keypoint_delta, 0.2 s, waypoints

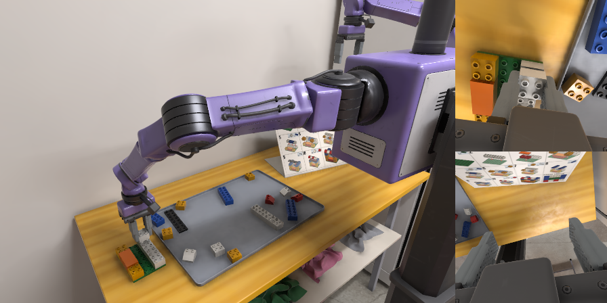R 471 166 1190, 0 100 0, 88 0 47, 94. L -267 590 680, 0 100 0, 78 0 62, 31. Base. Camera 640, -1 43 90, 100 2 0

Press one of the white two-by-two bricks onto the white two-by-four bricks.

R500500500500500500500500500 L499503499493500493509500506
